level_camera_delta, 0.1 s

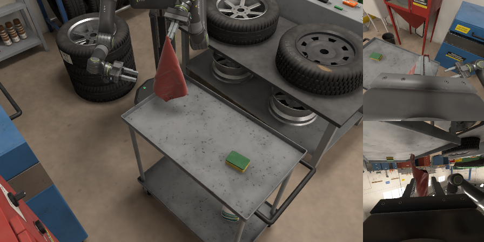R -267 1049 1216, 96 27 -12, 12 0 99, 41. L -72 800 1190, -37 51 -78, -91 -2 42, 2. Camera 2001, -2 76 66, 100 3 0

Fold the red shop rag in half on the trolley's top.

R511501516500507499500 L499500499500483505502
